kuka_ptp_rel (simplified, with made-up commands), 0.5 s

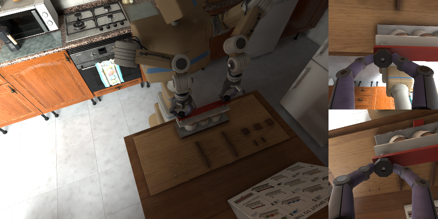R joints 128 8 -115 91 -71 36 95, 400 -126 194, 0 0 -100, 24 97 0, 27, tips 0 -21 146, 0 22 146. L joints 137 4 -130 95 -51 42 -86, 399 130 195, 0 0 -100, 7 -100 0, 27, tips 0 21 145, 0 -22 146. Torso joints 525. Base. Camera 860 -330 963, -55 14 -82, 35 94 -7

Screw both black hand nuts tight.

R: PTP_REL {A1 -1.02, A2 0.57, A3 1.98, A4 -0.05, A5 -1.96, A6 -1.02, A7 50.85}
R: GRIP(12.0)
L: PTP_REL {A1 1.05, A2 -0.59, A3 -1.67, A4 0.41, A5 2.38, A6 0.53, A7 -50.35}
L: GRIP(12.0)
